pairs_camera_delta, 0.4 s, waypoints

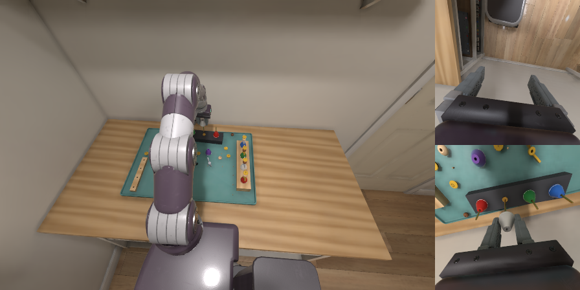R -76 -122 926, 3 41 91, -99 -12 9, 31. L -468 420 326, 0 61 79, -7 79 -61, 94. Base. Head -86 52. Camera 1590, 0 -61 -79

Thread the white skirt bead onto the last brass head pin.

R: position x=+1 y=+2 z=+1 rotation rx=+0.1 ry=+0.0 rz=+0.0 grip=-3 | L: position x=+0 y=+0 z=+0 | base forward=+0 left=+0 turn_left=+0.0 | head pan=+0.1 tilt=+0.0
